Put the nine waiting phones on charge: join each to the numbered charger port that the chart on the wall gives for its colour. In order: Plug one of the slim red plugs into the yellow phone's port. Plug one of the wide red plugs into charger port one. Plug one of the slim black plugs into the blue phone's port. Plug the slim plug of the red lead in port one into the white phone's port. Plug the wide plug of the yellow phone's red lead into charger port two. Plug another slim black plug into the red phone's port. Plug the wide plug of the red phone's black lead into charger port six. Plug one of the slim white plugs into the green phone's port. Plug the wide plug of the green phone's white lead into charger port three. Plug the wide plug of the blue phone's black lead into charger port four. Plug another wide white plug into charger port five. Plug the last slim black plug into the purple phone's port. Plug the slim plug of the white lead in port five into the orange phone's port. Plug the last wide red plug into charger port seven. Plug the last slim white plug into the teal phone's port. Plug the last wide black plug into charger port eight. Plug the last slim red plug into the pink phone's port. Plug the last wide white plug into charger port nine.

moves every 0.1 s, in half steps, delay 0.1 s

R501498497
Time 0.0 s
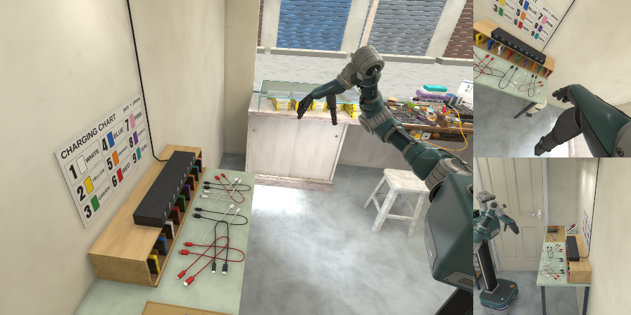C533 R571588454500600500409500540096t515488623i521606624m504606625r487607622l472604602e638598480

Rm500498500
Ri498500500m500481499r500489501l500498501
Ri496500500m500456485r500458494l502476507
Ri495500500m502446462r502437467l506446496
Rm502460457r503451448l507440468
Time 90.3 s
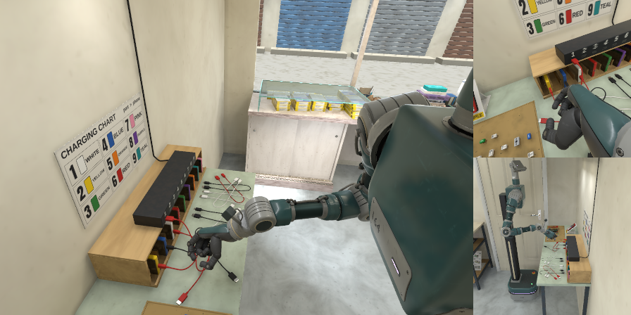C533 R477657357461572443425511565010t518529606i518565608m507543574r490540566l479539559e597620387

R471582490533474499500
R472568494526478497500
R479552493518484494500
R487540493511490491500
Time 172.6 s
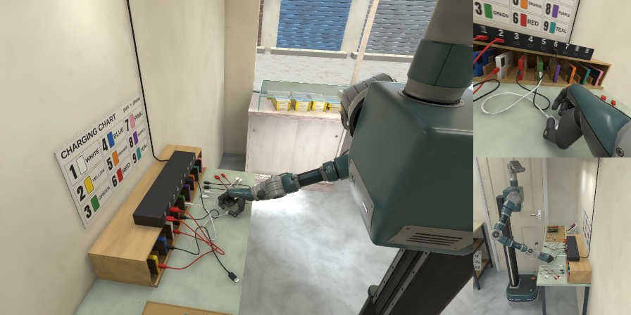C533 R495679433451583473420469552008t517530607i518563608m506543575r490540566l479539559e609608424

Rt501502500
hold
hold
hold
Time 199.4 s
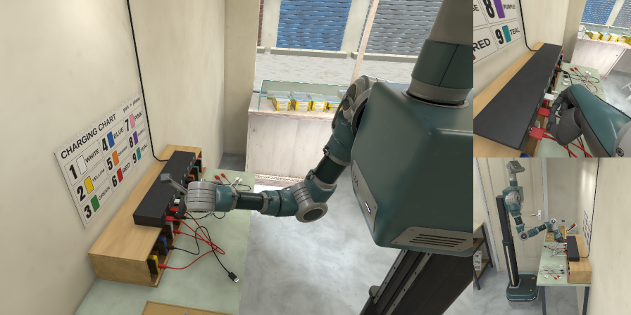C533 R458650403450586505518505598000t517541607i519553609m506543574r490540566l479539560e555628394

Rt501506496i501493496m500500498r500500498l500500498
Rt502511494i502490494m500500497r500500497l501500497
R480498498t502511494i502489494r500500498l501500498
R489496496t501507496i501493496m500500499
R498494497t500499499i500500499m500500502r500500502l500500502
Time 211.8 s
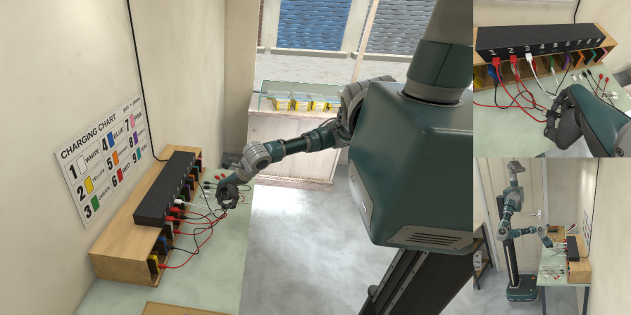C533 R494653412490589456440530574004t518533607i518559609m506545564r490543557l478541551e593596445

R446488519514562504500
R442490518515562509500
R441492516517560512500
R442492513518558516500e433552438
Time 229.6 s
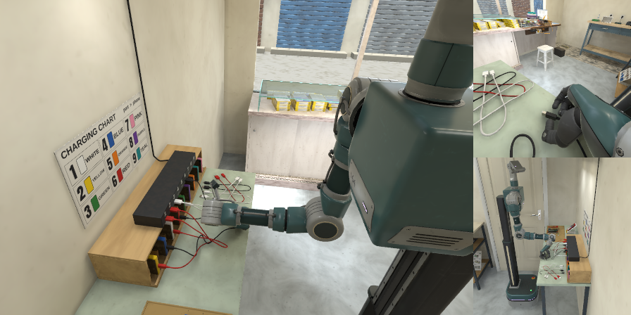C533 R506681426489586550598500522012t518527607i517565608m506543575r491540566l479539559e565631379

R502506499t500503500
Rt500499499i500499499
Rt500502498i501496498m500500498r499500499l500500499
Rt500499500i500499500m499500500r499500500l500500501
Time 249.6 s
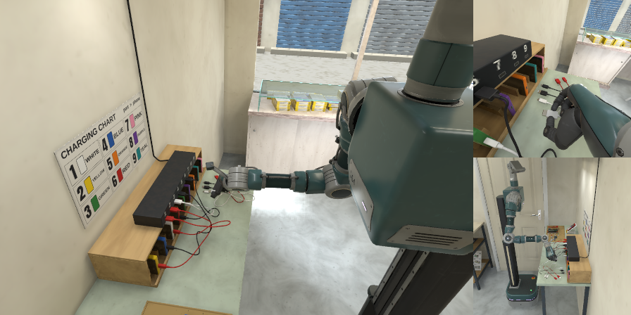C533 R483667448452587507514500599005t518532607i518560608m507545565r490542557l478541552e586623413

R472422443500506490500i501493497e445512492
R452434446500506490500t500507496i502492496l500501499e420514489
R437452453498504491500t500508496m500500499r500500499e410512482
R433472467e414506484
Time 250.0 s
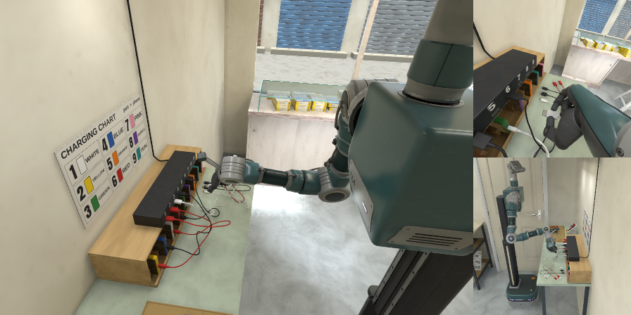C533 R479652438458590509518499598005t518532607i518559608m507545564r490543557l478541551e577625411

R439488477500502497500t500506498i501494497e426500487
R453498489t500505498i500494497
R465502494500500500500t500503499i500496498
R482502499t500503498m500500501r500500501l500499501
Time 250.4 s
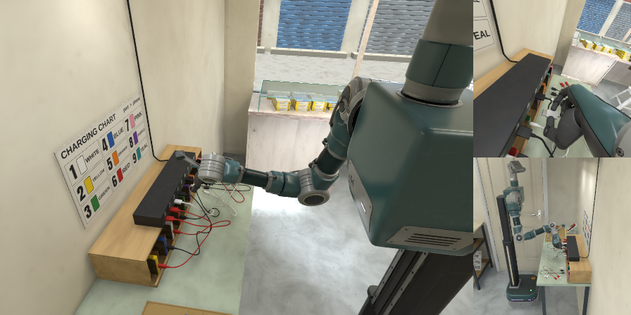C533 R467649433461591509520499598004t518533607i519559608m507545563r490543556l478542551e562626408

R493500498m500500502
Rt500504498r500499501
hold
hold
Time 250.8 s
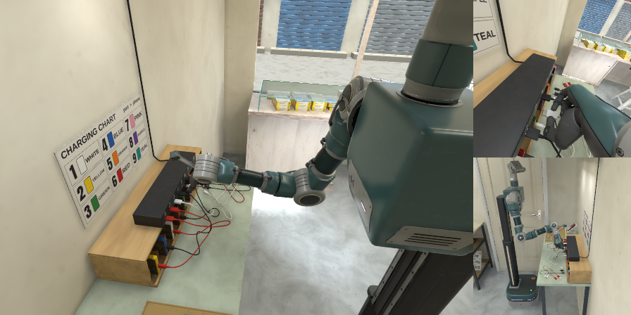C533 R464649433460591509519499598005t518532607i518559608m506545565r490543557l478541552e559626407

hold
hold
R503500498
hold
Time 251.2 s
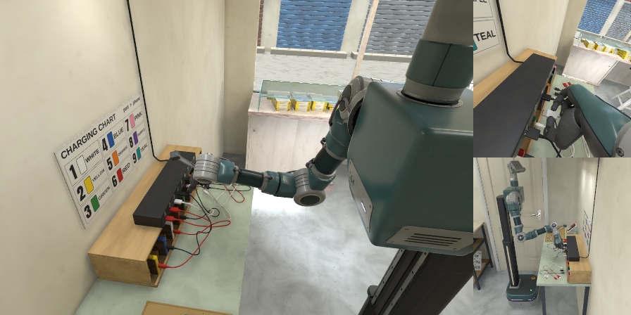C533 R464649433460591509519499598005t518532607i518559608m506545565r490542557l478541552e560626407

hold
hold
hold
hold
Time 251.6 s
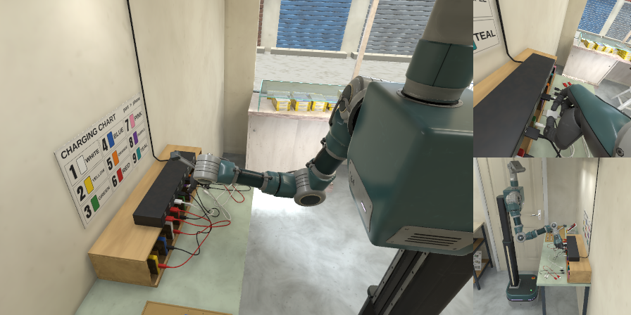C533 R464649433460591509519499598005t518532607i518559608m506545565r490542557l478541552e560626407

hold
hold
hold
hold
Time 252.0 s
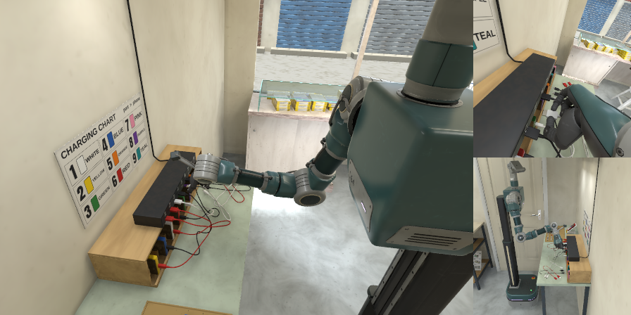C533 R464650433460591509519499598005t518532607i518559608m506545565r490542557l478541552e560626407

hold
hold
hold
R492498496i501495498l501500500
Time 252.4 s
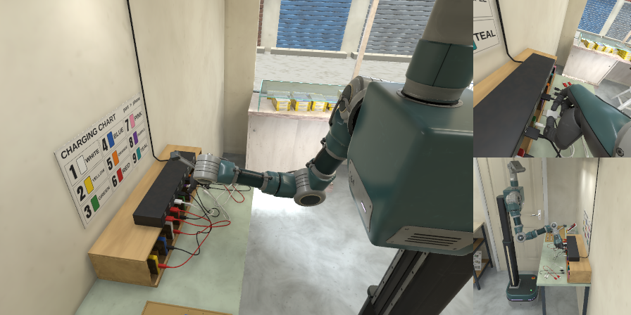C533 R464649433460591509519499598005t518532607i518559608m506545565r490542557l478541552e560626407

R485498497t500505498m500500499r500501500
R482498496r500501499
R486498498i500495497l500501499
R489500499m500500499
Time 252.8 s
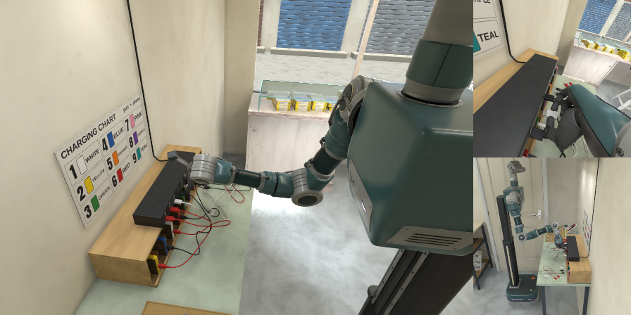C533 R462649433460591509519499598005t518532607i519559608m507545564r490543557l478541552e557625407

R492500499
R490500497
R490498497
R493498498500500500500t501506497i501493497
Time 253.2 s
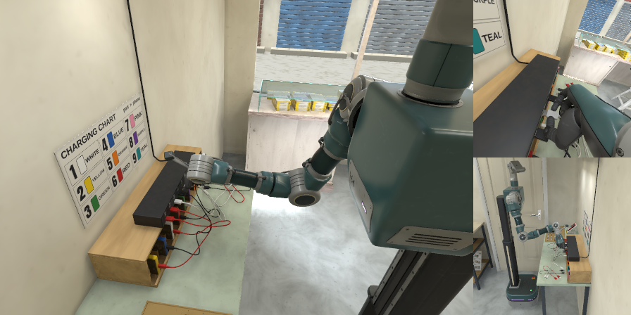C533 R460650433461591509520499598005t518533607i518560608m507545563r490543557l478542551e555625406

Rt502507497
Rt503508497i502491496
Rt503509496i502490495r500500499
Rt503510495i502489494
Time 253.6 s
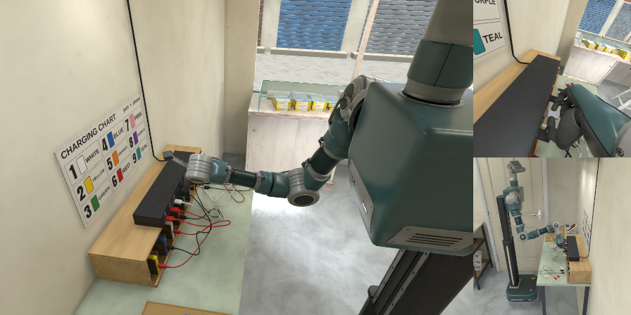C533 R459649433461592509520499598004t517533606i518560608m507545563r490543557l478542551e554625406

R500498497500506497500t503509496i502490495
R505498496500512497500
R506500498500512497500i502491495
hold
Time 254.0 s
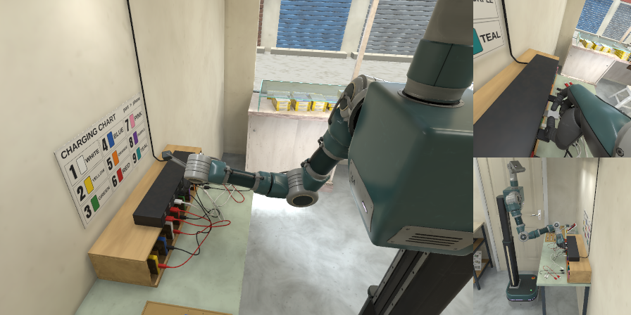C533 R459649433462592510523499597004t518533606i519559608m507545563r490543556l478542551e553625405

Rt501507496i500493496m500501499
Rt501505498i500495498
Rt500504498i500496498m500500501r499500500
Rr500500501l501499501
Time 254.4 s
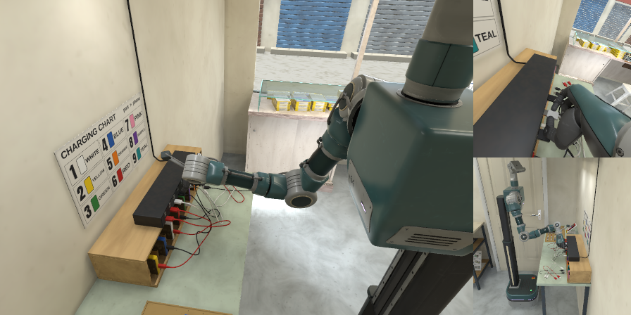C533 R460650433463592511526499597005t519532607i518559608m507545563r490543556l478542551e552625405

hold
Rm500500501
Rr500500501
R499500498t500505498i501495498r499500500
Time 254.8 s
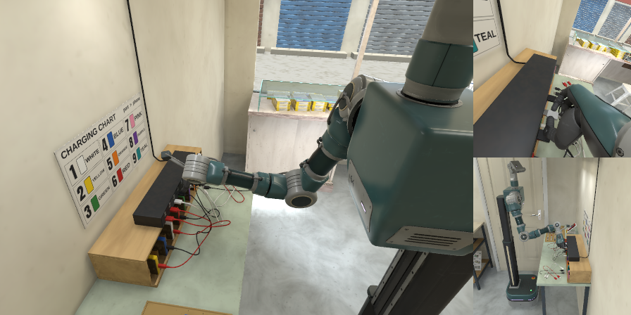C533 R460650433463592511526499597005t519532607i518559608m506545564r490543557l479541552e552625405

R497500500m500500499l500501499
R494500499r500500499
Rt501507497i501494497
R494500499t501508496i501493496m500500499
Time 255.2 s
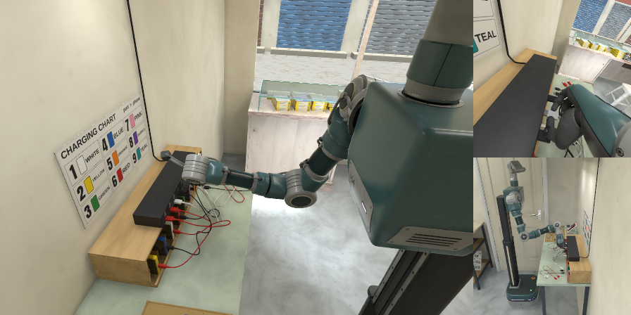C533 R459650433463592511526499597005t518533607i518559608m507545564r490543557l478542551e552625405

Rt502509496i502491496
Rt502510495i502490495
Rt502511495r500501499
Ri502489494
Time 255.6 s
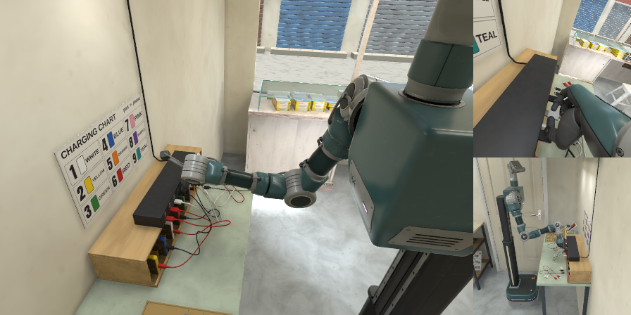C533 R459649433463592511526499597004t518533606i519559608m507545563r490543557l478542551e551625404

Rt503511494
Rt503512494
R506500498499500498500t503513493i502488493
R513500497499500496500
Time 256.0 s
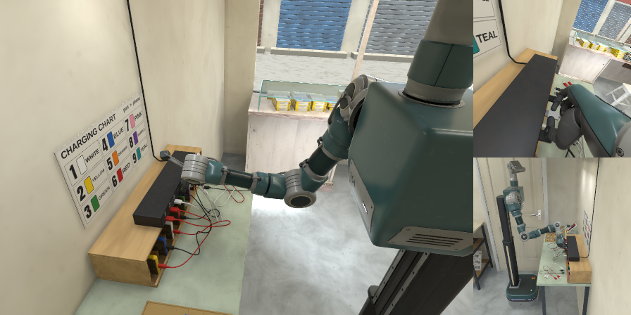C533 R459650433463592511526499597004t518533606i519559608m507545563r490544556l478542551e551625404

R513502497499500493500
R506500498501500492500t501509496i499491495
R498500497499500493500t500506498i498494497
R492500499
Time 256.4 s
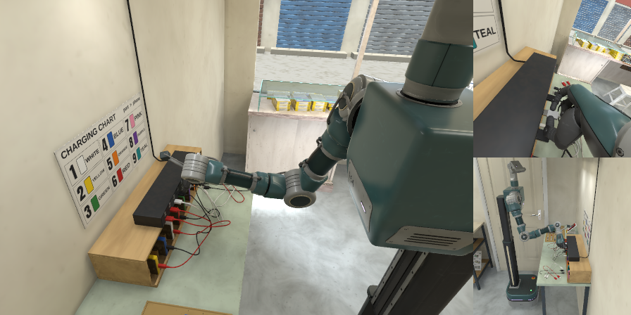C533 R460650433467594511525498597004t519533607i520559608m507545563r490544556l478542551e551625405

R489500499t501506497
R489500499t501508496
Rt502509496i502492496
Rt502510495i502490495
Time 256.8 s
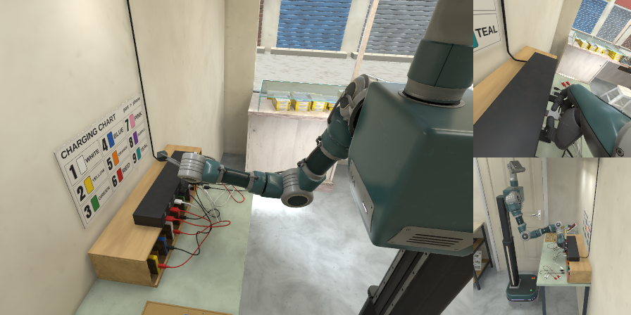C533 R459650433468594510526498597004t519533607i518559608m507545563r490544556l478542551e549624404

R494502499t502511494i502489494
Rt502512494i502488493
Rt502513494
hold
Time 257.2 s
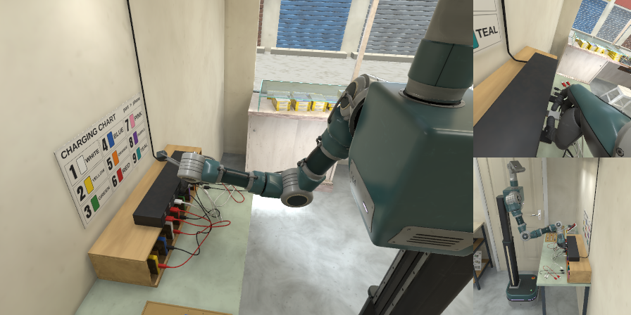C533 R459650433468594510526498597004t518533606i518560608m507545563r490544556l478542551e549624404

hold
hold
hold
hold
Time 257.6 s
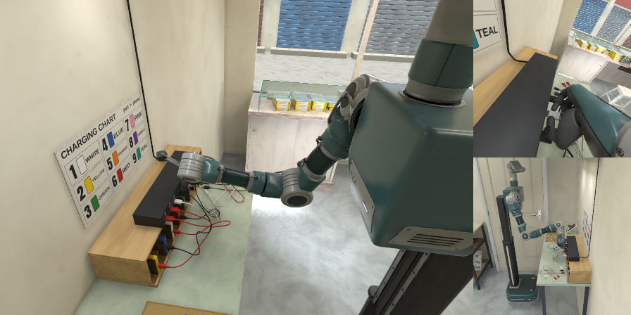C533 R459650433468594510526498597004t518533606i518560608m507545563r490544556l478542551e549624404

hold
hold
hold
hold
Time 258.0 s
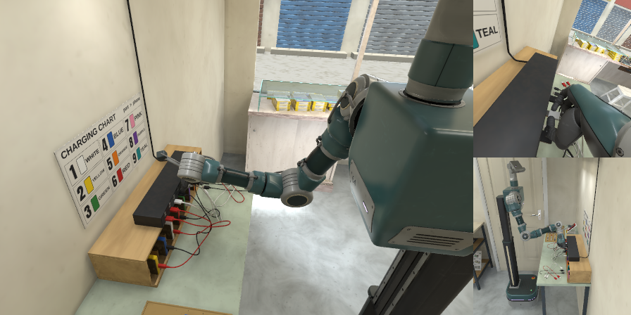C533 R459650433468594510526498597004t518533606i518560608m507545563r490544556l478542551e549624404

hold
hold
hold
hold
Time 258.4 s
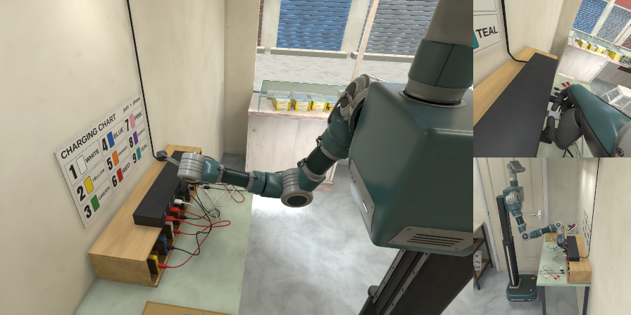C533 R459650433468594510526498597004t518533606i518560608m507545563r490544556l478542551e549624404

hold
hold
R502494499e505498509
R509488498t503511495i502488494e510498513
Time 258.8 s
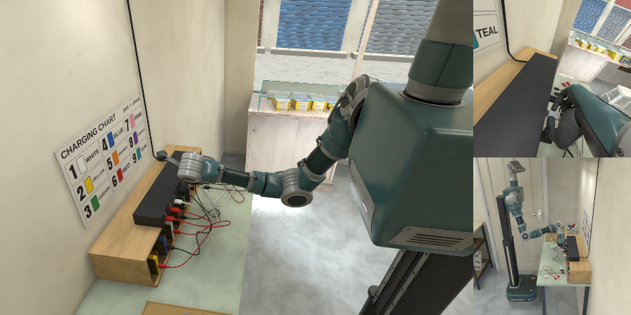C533 R459650433468594510526498597004t518533606i518560608m507545563r490544556l478542551e549624404

R516486498
R525486496t501507496i501493496
R542490495501500502500t500505498i501496498
R558498495501498504500
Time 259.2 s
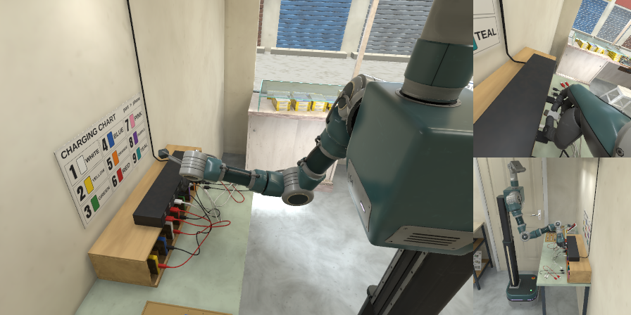C533 R461648433468594510526498597004t520533607i518559608m507545563r490544556l478542551e551624406

R576514496501496507500
R587524497502494509500e608508511
R593538498502492509500e622500513
R590548500502492512500e626490510
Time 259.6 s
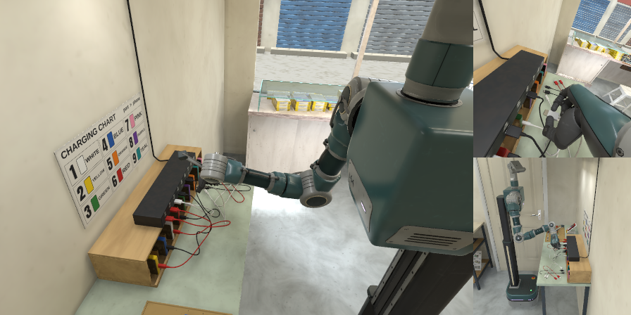C533 R475650433464593510523499597004t520533607i518559608m507545563r490544556l478542551e568627407

R582560501500492513500e622484503
R577568500503492513500e615478501
R571572503503492513500
R562574502502492512500t499505498m500500501r500499501
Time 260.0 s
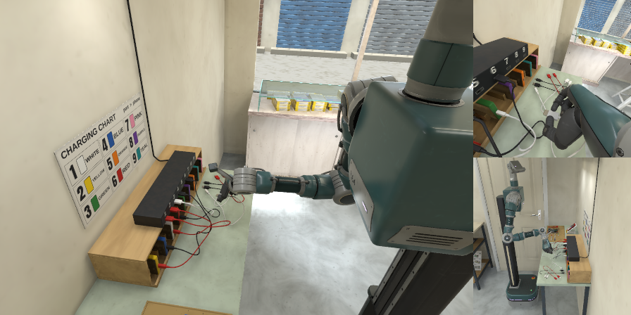C533 R492661433456589508517499598004t520533607i518559608m507545563r490544556l478542551e592624408

R550568502499494508500
R534562501499498506500e533488494
R517550499501500504500e513496497
R507538499e502500496
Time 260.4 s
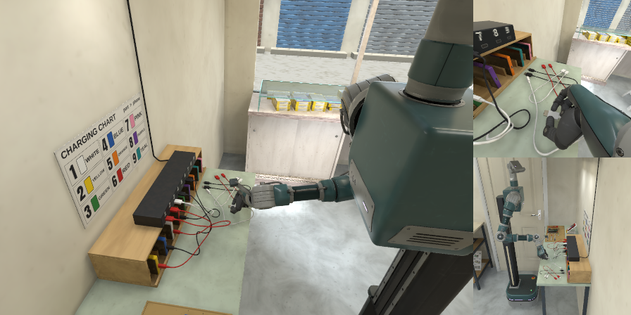C533 R502675434450586507513500599004t519533607i518559608m507545564r490543557l478542551e604620406

R502520499
hold
hold
hold
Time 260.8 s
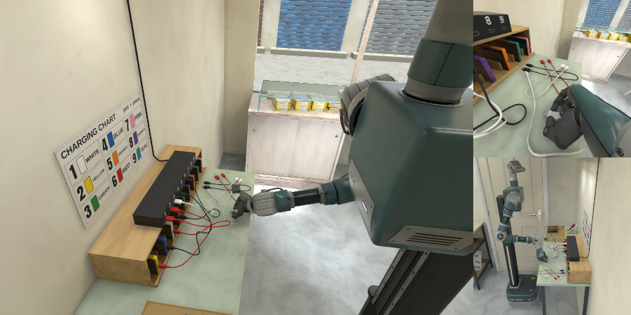C533 R503680434449586507513500599004t519533607i518559608m507545564r490543557l478542551e605620406

hold
hold
R499498498
hold
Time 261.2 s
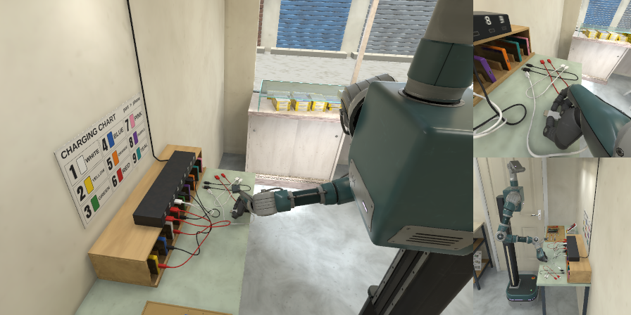C533 R503680434449586507513500599005t519533607i518559608m507545564r490543557l478542551e605620406

R499500498
R499500498
hold
hold
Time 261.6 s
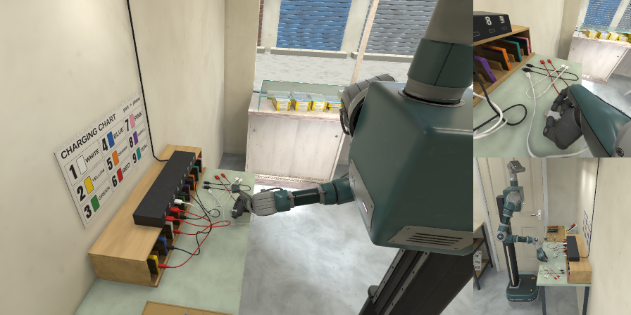C533 R502680434449586507513500599005t519533607i518559608m507545564r490543557l478542551e604620406

hold
hold
hold
hold
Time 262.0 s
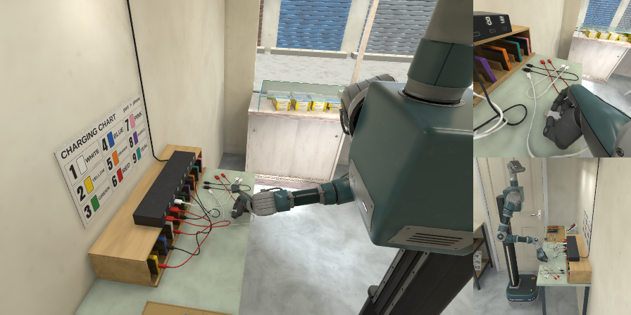C533 R502680434449586507513500599005t519533607i518559608m507545564r490543557l478542551e604620406

hold
hold
hold
hold
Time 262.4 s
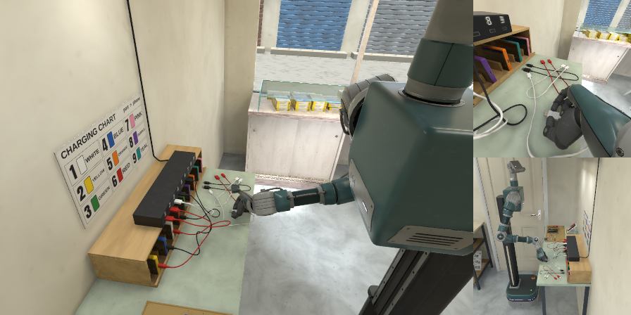C533 R502680434449586507513500599005t519533607i518559608m507545564r490543557l478542551e604620406

hold
hold
R502506499499498498500
R502514499
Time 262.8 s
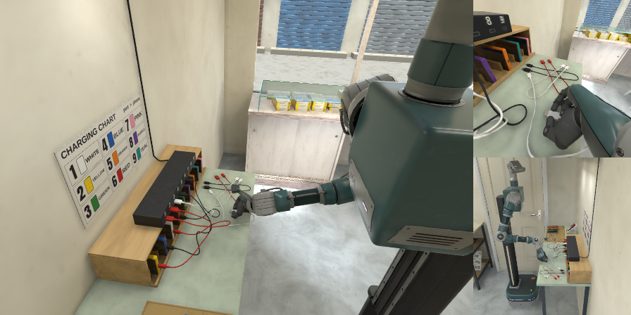C533 R502680434449586507513500599005t519533607i518559608m507545564r490543557l478542551e604620406

R500512500
R499506498
hold
R500502497
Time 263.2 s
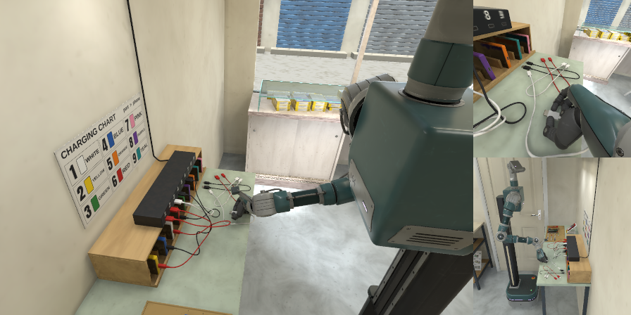C533 R502682434449586506513500599004t519533607i518559608m507545564r490543557l478542551e604620406

hold
hold
hold
Rt499505498i501495498
Rt499504498
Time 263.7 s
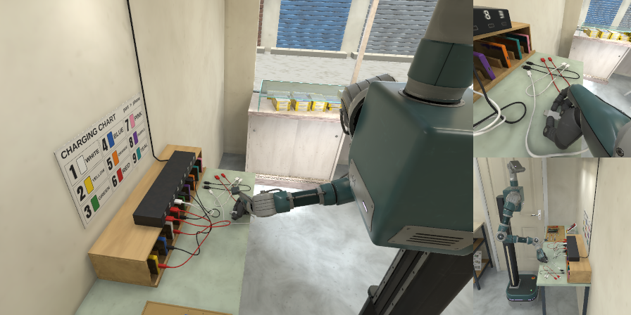C533 R502682434449586506513500599004t519533607i518559608m507545564r490543557l478542551e604620406

R502500499t500501499i500498499
R503500498t501499500i500501500
Rt501498500
R502500499t500497500i500502500
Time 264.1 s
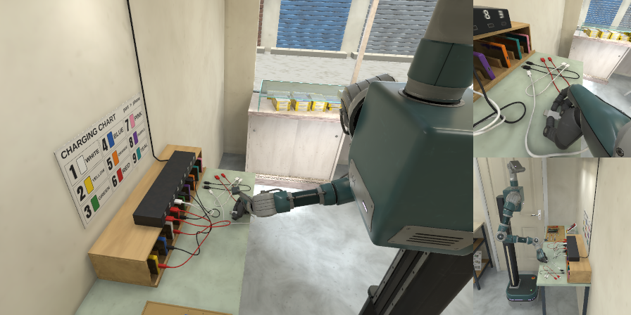C533 R503682434450586506513500599005t519532607i518560608m507545564r490543557l478542551e604620406

Rt500497501i500503500
Rt499495501i499507500m500500502r500499501l500499501
Rt499498500i499505500m500499505r500498503
Rt499499499m500499507r500498507l500498505
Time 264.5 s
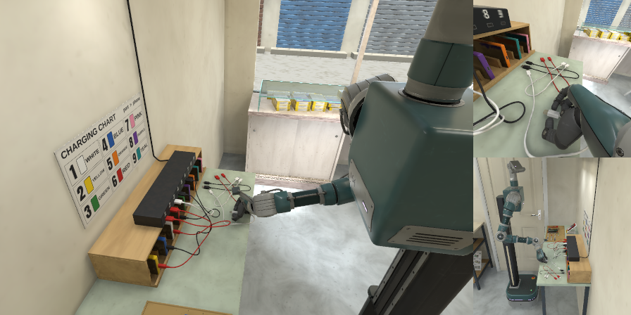C533 R503682434450586506513500599011t519528608i518564608m507545564r490542557l478542551e604620406

Rm500499507l500499503
Rm500500505l501498504
Rr500500502l501499503
Rm500500502r500500502l501499503
